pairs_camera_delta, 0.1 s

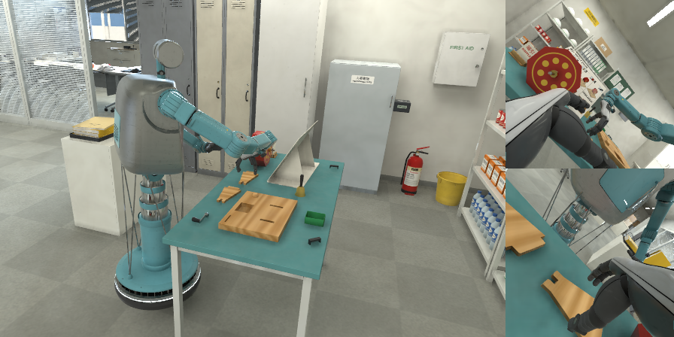R -30 14 1866, -3 88 47, -95 -17 26, 75, tips 15 2 125, 21 92 125, 4 92 125. L -203 -114 2001, 13 25 -96, -99 9 -11, 96, tips 15 12 123, 21 -106 124, 4 -106 125. Base. Camera 756, 4 -93 -37

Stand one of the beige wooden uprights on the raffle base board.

R: position x=-4 y=+22 z=+1 rotation rx=+0.1 ry=-0.4 rz=-0.2 grip=+1 thumb thumb_x=+0 thumb_y=+0 thumb_z=+0 index index_x=+0 index_y=+0 index_z=+1 middle middle_x=+0 middle_y=+0 middle_z=+0 | L: position x=+0 y=+0 z=+0 | base forward=+0 left=+0 turn_left=+0.0
